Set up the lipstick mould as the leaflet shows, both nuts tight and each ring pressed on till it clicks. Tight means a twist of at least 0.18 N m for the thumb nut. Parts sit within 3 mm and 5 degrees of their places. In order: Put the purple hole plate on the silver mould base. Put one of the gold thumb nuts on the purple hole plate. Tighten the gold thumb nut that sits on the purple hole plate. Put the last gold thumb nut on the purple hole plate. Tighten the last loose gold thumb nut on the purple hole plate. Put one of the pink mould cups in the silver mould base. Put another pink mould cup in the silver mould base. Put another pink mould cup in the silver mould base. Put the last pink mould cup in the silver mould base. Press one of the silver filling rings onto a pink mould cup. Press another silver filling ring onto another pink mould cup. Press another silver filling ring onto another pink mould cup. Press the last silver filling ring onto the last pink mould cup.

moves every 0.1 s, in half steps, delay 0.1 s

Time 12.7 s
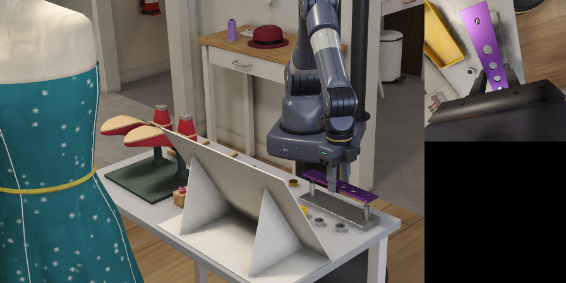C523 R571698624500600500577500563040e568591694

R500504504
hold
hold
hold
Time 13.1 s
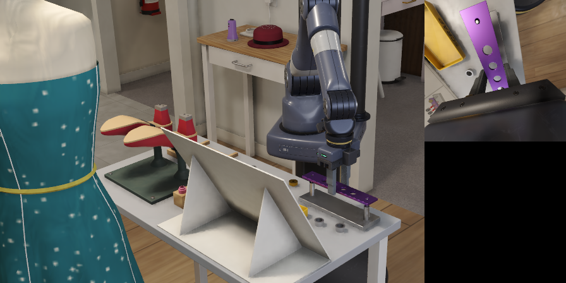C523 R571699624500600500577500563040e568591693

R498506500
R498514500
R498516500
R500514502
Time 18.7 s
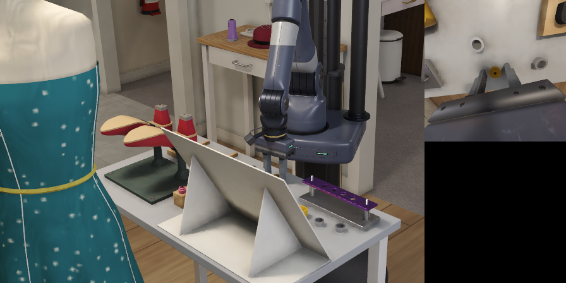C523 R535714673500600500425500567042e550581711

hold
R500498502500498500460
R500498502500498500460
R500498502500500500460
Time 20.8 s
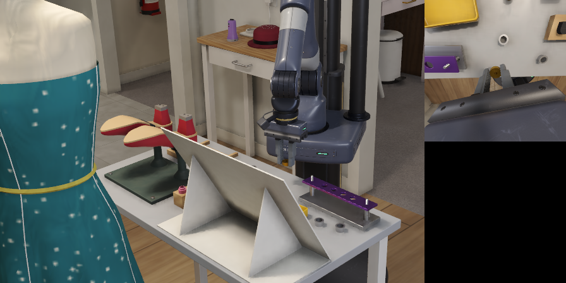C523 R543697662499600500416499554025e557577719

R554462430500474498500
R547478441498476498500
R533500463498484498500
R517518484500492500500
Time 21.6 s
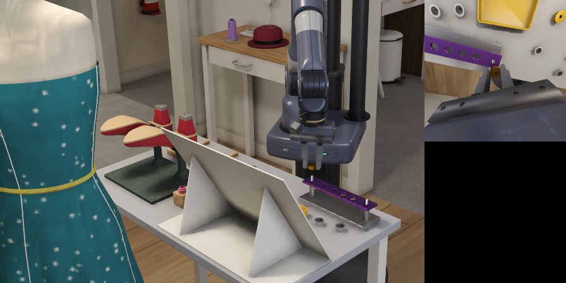C523 R557692645500600500406500533025e562580710

hold
R500498502
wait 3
R495508488
R494516478
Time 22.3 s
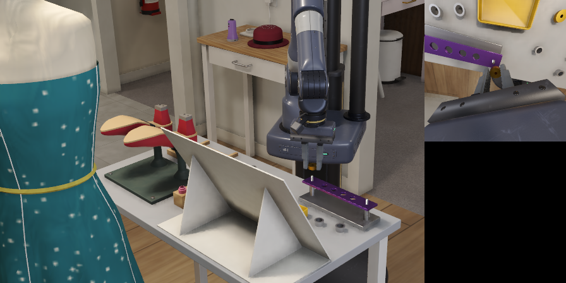C523 R557693644500600500406500533025e562580710

R497514486
R500506496
R500504502
R500506504
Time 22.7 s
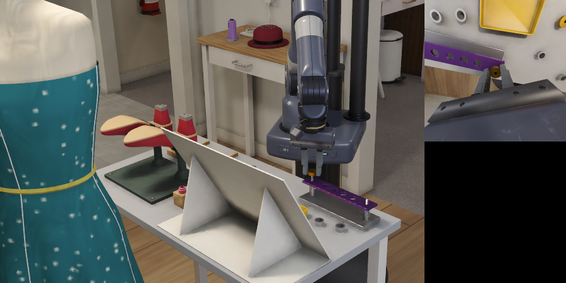C523 R557695641500600500406500533025e562582706

R502508504
R502508504
hold
hold
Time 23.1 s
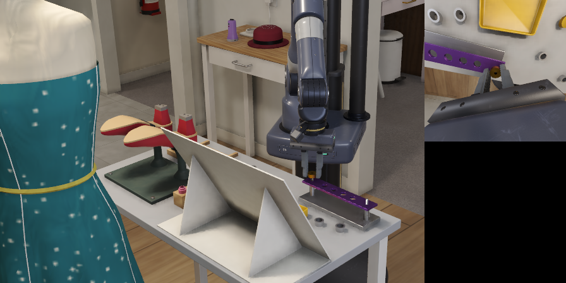C523 R557697641499600500406499533025e562583705

hold
R500504504
R500508504
R500508504
R500506504500506498500
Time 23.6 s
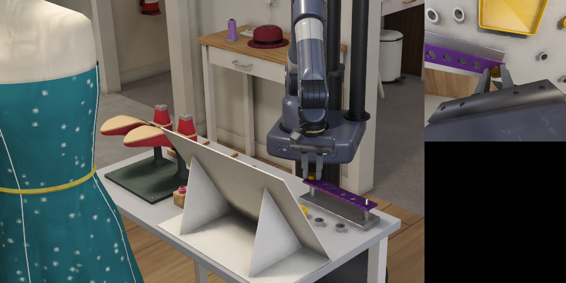C523 R557698641500600500406500533025e562583705

R500506504500528500500
R500506504500554500500
R500506504500580498500
R500506504500600498500
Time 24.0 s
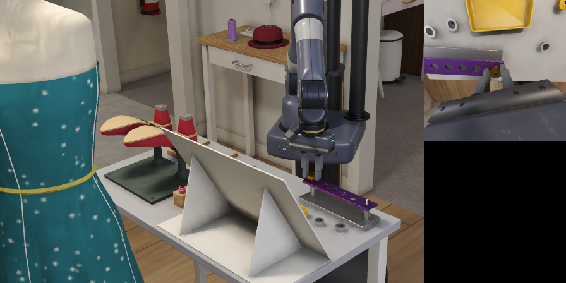C523 R556698641500600500419500559025e562583705

R500506504500606500500
R500508504500606500500
R502508504500608498500
R502508504500608498500
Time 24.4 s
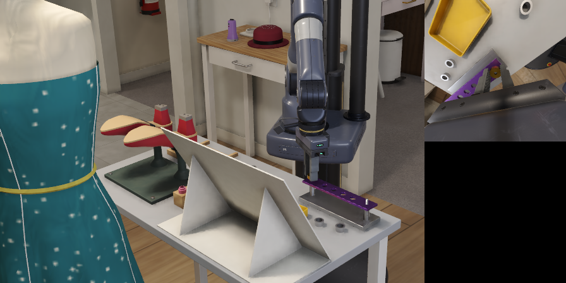C523 R556698642499600500485500599025e561583705

R502508504500606498500
R504508504500606498500
R504508502500606498500
R504508502500608500500
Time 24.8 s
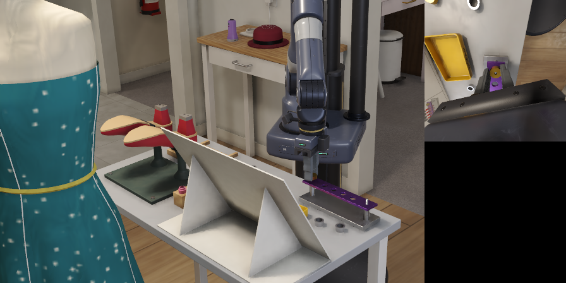C523 R556698642500600500561501579025e561583705

R504508500500608500500
R504508500500610498500
R502508500500608498500
R502508500500608498500
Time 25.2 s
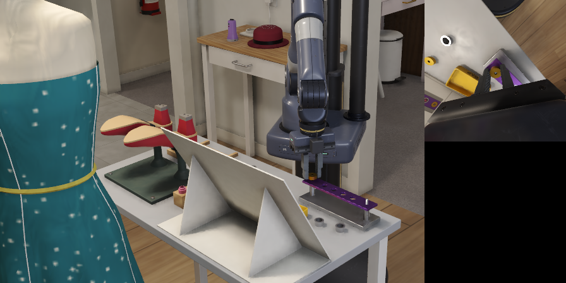C523 R557698643499600500600501510025e562583705

R502506500500606498500
R500506498500610500500
R500506498500608500500
R500506500498606500500
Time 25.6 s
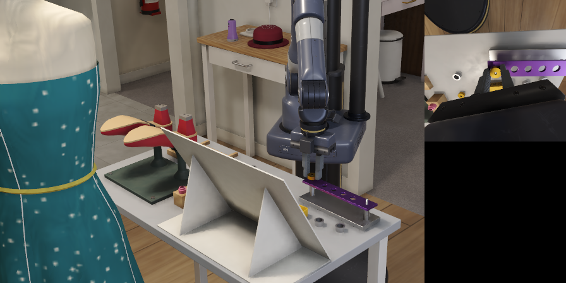C523 R557698643500600501575500434025e562583705

R500504500498606500500
R498504500500608500500
R498504500500608500500
R498504500500606500500
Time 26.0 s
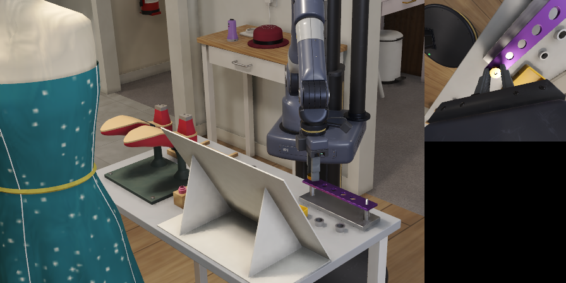C523 R557698642500600500505500400025e562583705

R498504500500610500500
R496504502500608500500
R496504502500610500500
R496504504500606500500
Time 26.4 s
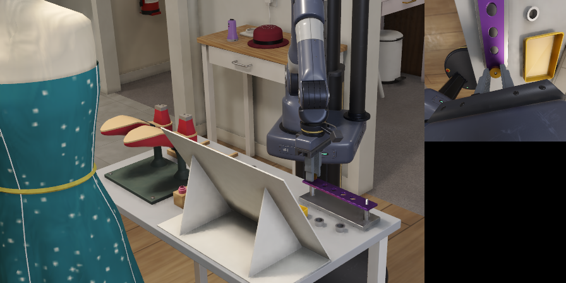C523 R557698642500600500431500428025e562583705

R496504504500588500500
R498504504500568500500
R499504506500540500500
hold
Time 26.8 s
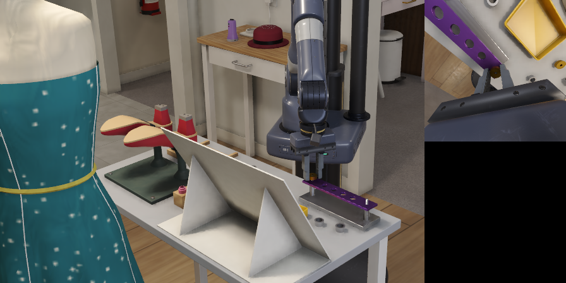C523 R557698641500600500402500479025e562583705

hold
R499504506502500500515
R499504506502500500509
hold
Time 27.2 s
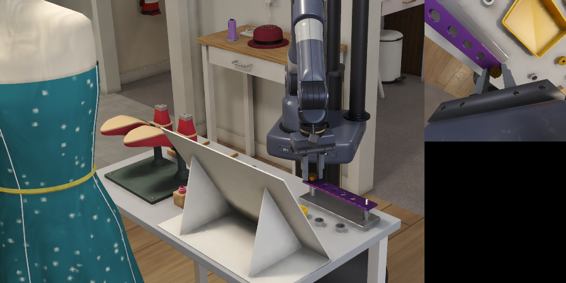C523 R557699642500600500402500482034e562583704

hold
R500500502500496500500
R500500502500474500500
R498498502498446500500
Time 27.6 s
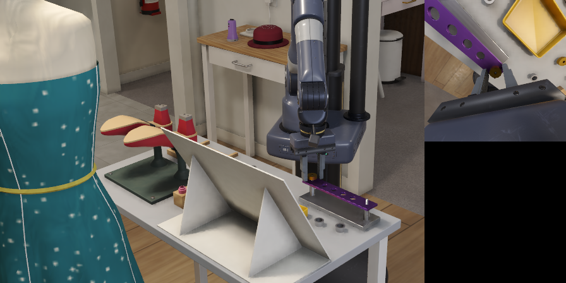C523 R557699642500600500403500478034e562583704

R498498502498420500500
R500498502500402500500
R500498502500394500500
R498498502500392500500
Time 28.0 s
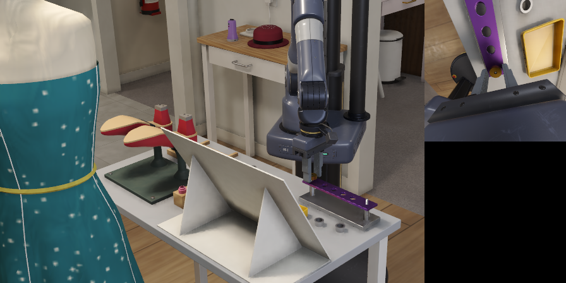C523 R557699642500600500435500424034e562583705

R498498502500394500500
R498500500500394500500
R498500500500396500500
R500500502500396500500
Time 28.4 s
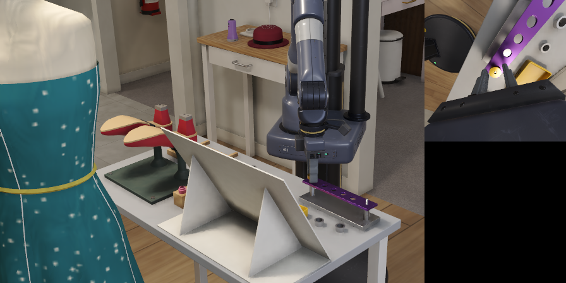C523 R557699642500600500511500401034e562583705

R500498502500394500500
R500498502500392500500
R498498502500396500500
R498498502500392500500
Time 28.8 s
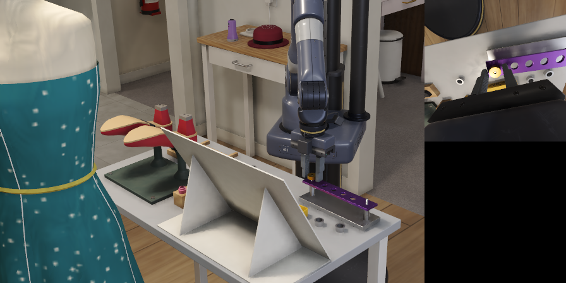C523 R557699642500600500579500439034e562583705

R498498502500394500500
R500500502500396500500
R500500502500394500500
R500500502500392500500
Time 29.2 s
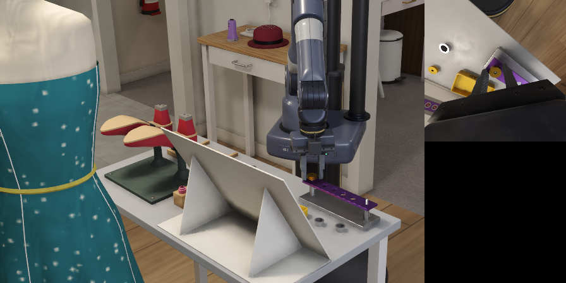C523 R557699642500600500599500515034e562583705

R498498502500394500500
R498498500500396500500
R500498500500394500500
R500500502500394500500
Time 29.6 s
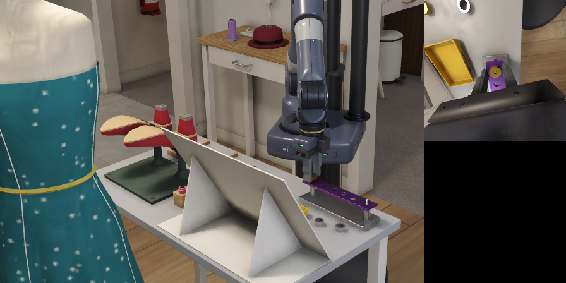C523 R557699642500600500557500582034e562583705

R500500502500392500500
R498500502500396500500
R498498502500394500500
R498498502500394500500
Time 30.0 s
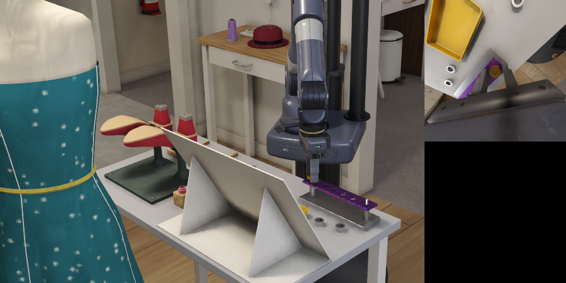C523 R557699642500600500480500598034e562583705

R500498502498394500500
R500500502500398500500
R500500500500414500500
R498498500500432500500
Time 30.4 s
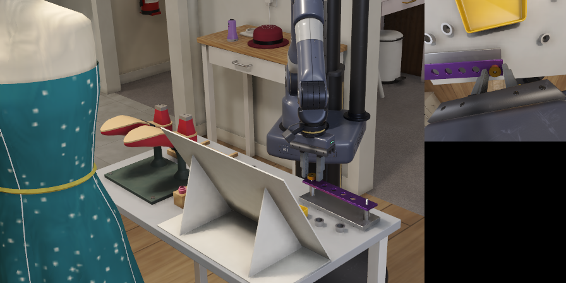C523 R557699642500600500416500555034e562583705

R498498502500462500500
hold
hold
R500500500500500500487
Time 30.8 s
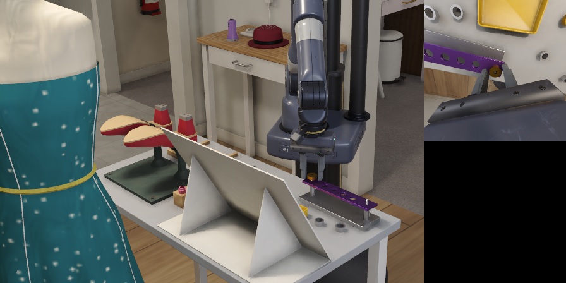C523 R557699642500600500406500533034e562583705

hold
hold
R500498502
R500498502500506498500
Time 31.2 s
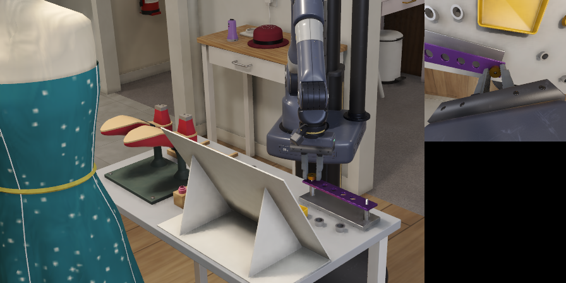C523 R557699642500600500406499533025e562583704

R498498502500528498494
R498498502498554500500
R498498502498580500500
R500498502500598500500
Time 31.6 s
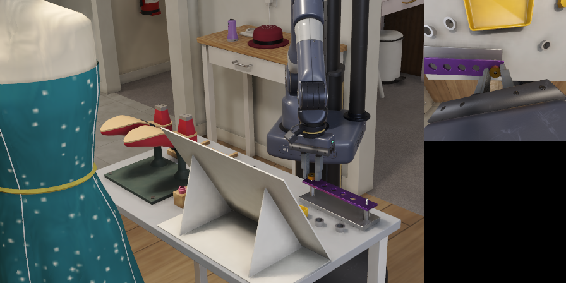C523 R557699642500600500419500559025e562583705

R500498502500606500500
R500498502500604500500
R500498502500604500500
R500498502500608500500
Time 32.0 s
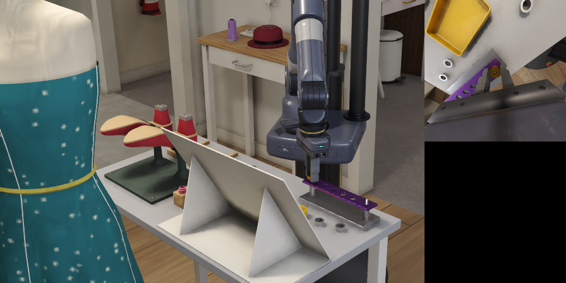C523 R557699642500600500485500599025e562583705

R500498500500608500500
R500498500500608500500
R500498500500604500500
R500498500500608500500
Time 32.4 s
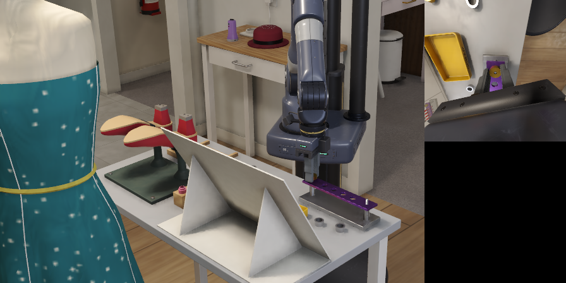C523 R557699642500600500562500578025e562583704

R500498500500606500500
R500498500498604500500
R500498500498606500500
R500498498500606500500
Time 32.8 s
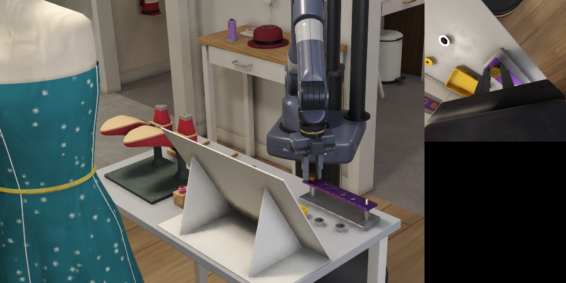C523 R557699642500600500600500509025e562583704

R500498498500606500500
R500498498498606500500
R500498498498604500500
R500498498498606500500
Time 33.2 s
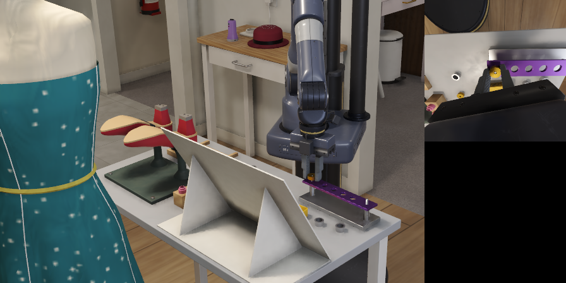C523 R557699642500600501575500434025e562584704

R500498498498608500500
R500498500498606500500
R498498500500606500500
R498498500500608500500
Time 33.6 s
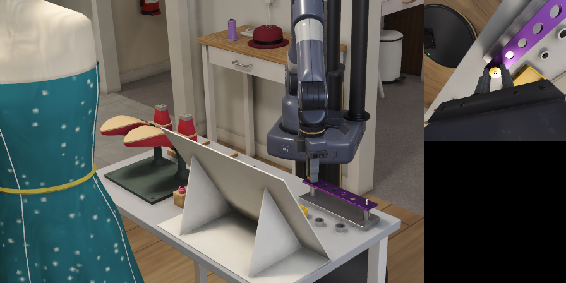C523 R557699642500600500504500400025e562583704

R498498502500606502500
R500498502500606502500
R500500502500606500500
R500500502500604500500
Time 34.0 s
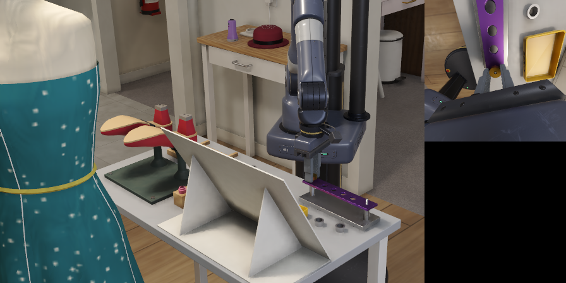C523 R557699642500600500430500428025e562583704

R500500502500588500500
R500500502500566500500
R500500502500538500500
hold
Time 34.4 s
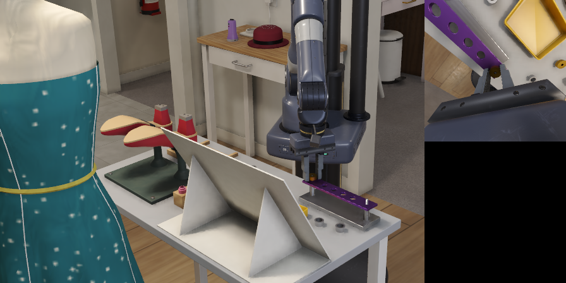C523 R557699642500600500402500479025e562583704

R500500502500502500500
hold
hold
R500500502500500500515
R500500502500500500509
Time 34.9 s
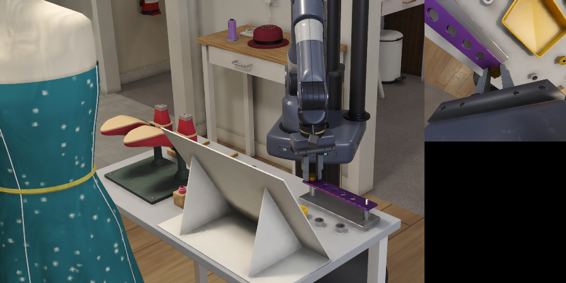C523 R557699642500600500402500482025e562583704

hold
hold
R498498502498496500500
R498498502498472500500
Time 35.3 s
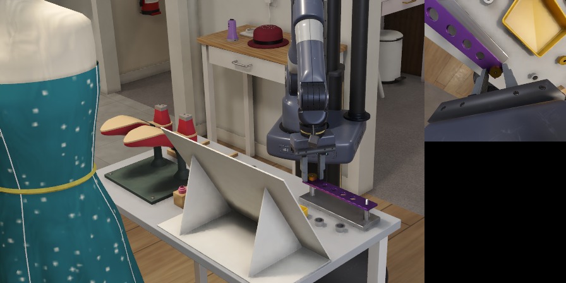C523 R557699642500600500402500481034e562584704

R498498502500446500500
R500498500500420500500
R500498500500402500500
R498498502500396500500
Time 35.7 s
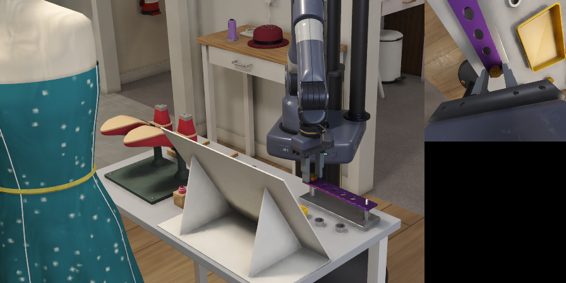C523 R557699642500600500422500438034e562583704

R498498502500396500500
R500498500500396500500
R500498500500394500500
R498500500500394500500
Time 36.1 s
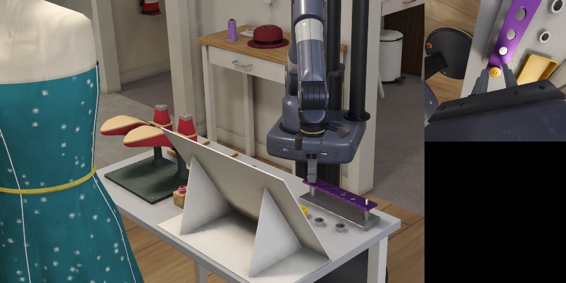C523 R557699642500600500489500401034e562583704

R498500500500392500500
R500500500500392500500
R500500502500394500500
R498498504500394500500
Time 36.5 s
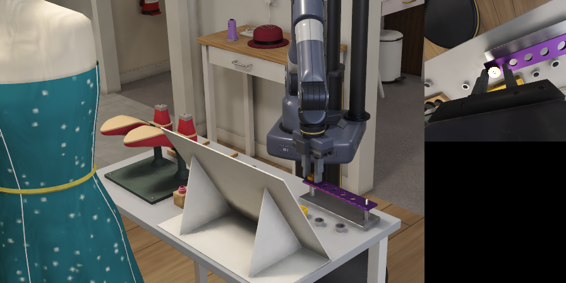C523 R557699642500600500566500425034e562584704

R498498504500396500500
R498500502500396500500
R500500500500394500500
R500498502500392500500
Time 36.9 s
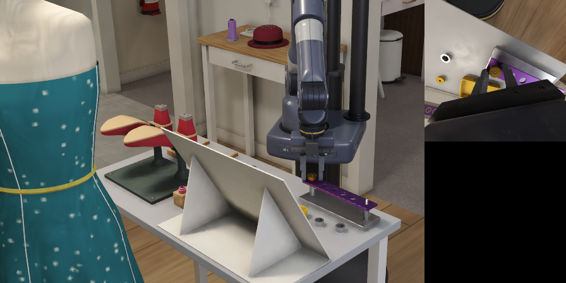C523 R557699642500600500600500495034e562583704

R500498504500394500500
R498498502500396500500
R498500502500396500500
R498500502500392500500
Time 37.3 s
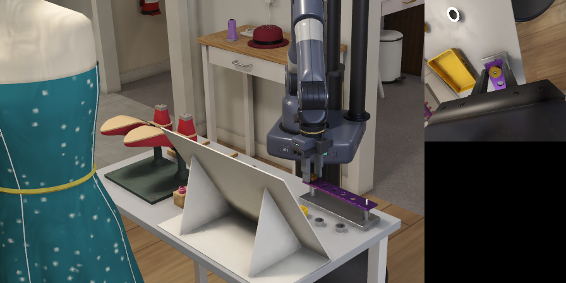C523 R557699642500600500572500569034e562583705

R500500500500394500500
R500498500500394500500
R500498502500394500500
R498498502500392500500
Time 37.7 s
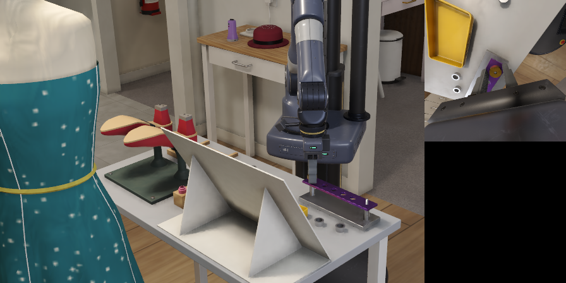C523 R557699642500600500500500600034e562584704

R498498500500394500500
R500498500498394500500
R500498502498398500500
R500498502500414500500
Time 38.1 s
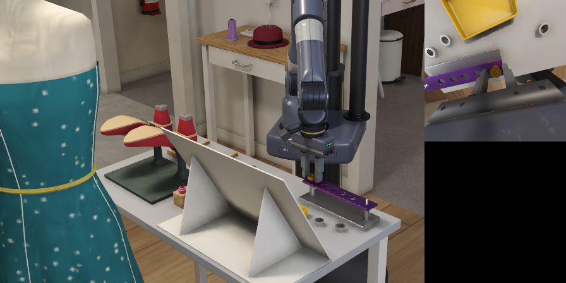C523 R557699642500600500428500569034e562583704

R500500502500432500500
R500500502500462500500
hold
R498498500
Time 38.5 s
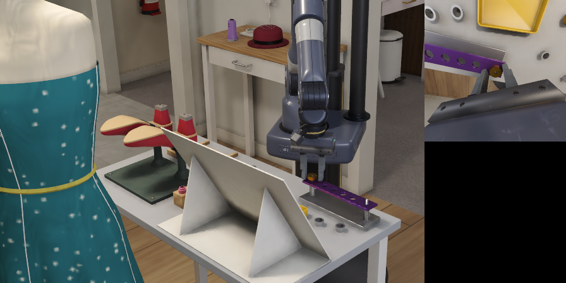C523 R557699642500600500406500533034e562583704

hold
hold
hold
R500500502500500500486
hold
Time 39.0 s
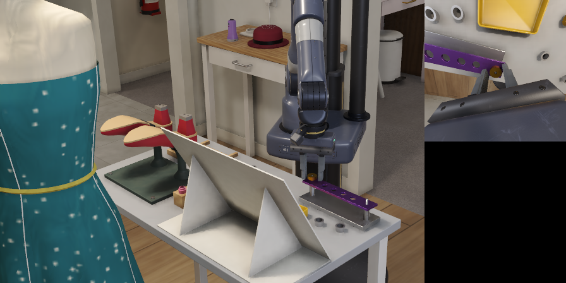C523 R557699642500600500406500534033e562583704

hold
hold
R500498502500514500500
R500498502500540500494
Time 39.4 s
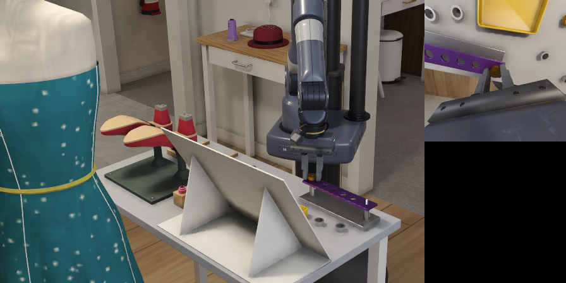C523 R557699642500600500406500535025e562583704

R500498504500568498500
R500498504500592500500
R500498504500602500500
R502498502500604500500
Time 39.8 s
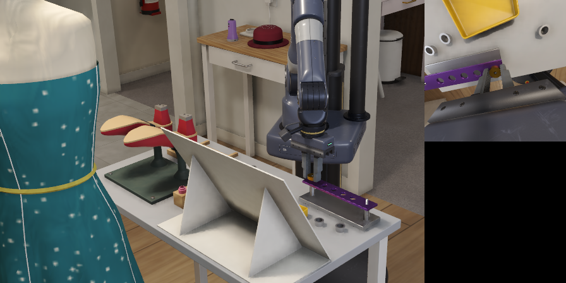C523 R557699642500600500439500579025e562583704

R502498502500608500500
R502498502500608500500
R502498500500608500500
R500498500500606500500
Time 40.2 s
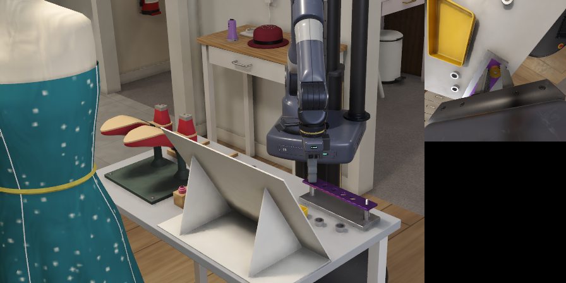C523 R557699642500600500515500599025e562583704

R500498500498608500500
R500500500498608500500
R500500500500608500500
R502500500500606500500
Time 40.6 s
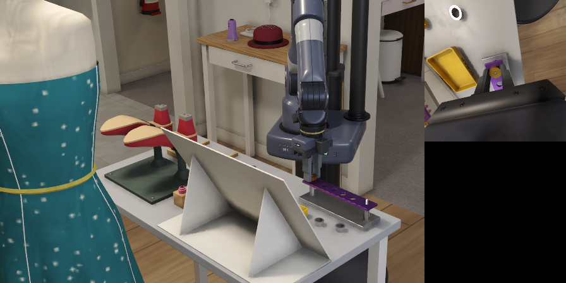C523 R557699642500600501583500556025e562583704

R502500500498606500500
R502500500498608500500
R500500500498604500500
R500500500500606500500
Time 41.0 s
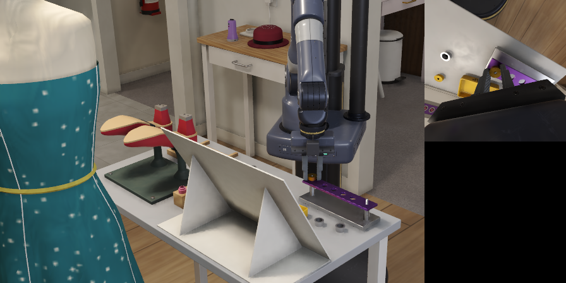C523 R557699642500600500598500478025e562583704

R500500500500606500500
R500500500498606500500
R500498500498606500500
R500498500500606500500
